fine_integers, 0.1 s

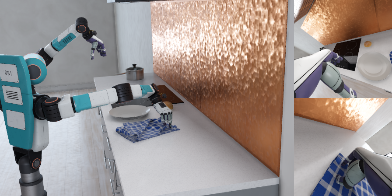R 594 -507 929, -3 -8 -100, -34 -94 8, 14, tips 15 25 122, 15 70 123, 7 37 87, -8 32 78, -18 32 70. L 560 -53 1314, 0 0 -100, -100 0 0, 93, tips 15 10 122, 21 -103 119, 4 -105 123, -13 -106 119, -28 -102 98. Camera -1073 -1524 1615, 79 55 -26, 56 -83 -5
59382,-50706,92854,30112,-5339,-203,1391,1485,2456,12190,1510,7034,12311,659,3661,8717,-849,3163,7812,-1828,3194,7035,55994,-5347,131424,22217,-22200,-1,9310,1502,968,12204,2124,-10341,11905,399,-10494,12290,-1253,-10559,11938,-2836,-10152,9841

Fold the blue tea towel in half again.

59249,-51167,92492,30213,-5347,-172,1728,1485,2256,12290,1510,7134,12311,659,3667,8732,-854,3161,7758,-1735,3227,7055,56040,-5413,131414,22224,-22196,-9,9310,1502,968,12204,2124,-10341,11905,399,-10494,12290,-1253,-10559,11938,-2835,-10152,9841
